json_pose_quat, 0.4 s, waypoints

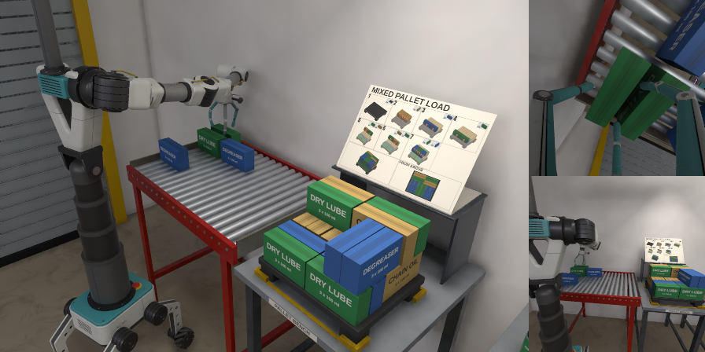R 750 -60 930, 6 16 -99, -95 30 -1, 102, tips 0 -57 199, 50 29 199, -50 29 200. Base. Camera -794 -1289 1674, 75 48 -46, 54 -84 0
{"arm": {"position": [0.750, -0.060, 0.930], "rotation": [0.072, -0.589, 0.803, 0.045], "gripper": 0.102, "thumb": [0.000, -0.057, 0.199], "index": [0.050, 0.029, 0.199], "middle": [-0.050, 0.029, 0.200]}, "base": [0.000, 0.000, 0.000]}

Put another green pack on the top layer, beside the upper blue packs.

{"arm": {"position": [0.751, -0.060, 0.895], "rotation": [0.073, -0.589, 0.803, 0.045], "index": [0.050, 0.028, 0.199], "middle": [-0.050, 0.029, 0.199]}}
